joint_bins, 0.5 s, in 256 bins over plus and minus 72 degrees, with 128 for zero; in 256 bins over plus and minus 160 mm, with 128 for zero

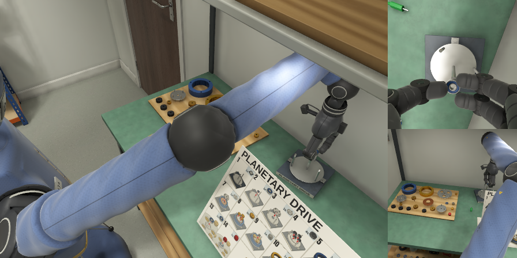R joints 134 23 -145 63 -81 50 99, 918 -407 125, 0 0 -100, 97 26 0, 10, tips 0 -18 159, 15 14 160, -15 14 159. Torso joints 341. Base. Camera 293 -747 844, 34 62 -71, 87 -49 -2

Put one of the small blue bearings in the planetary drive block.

127 129 130 130 129 126 130 0 128 128 128 128 128 128 128 128 128 128 128 128 128
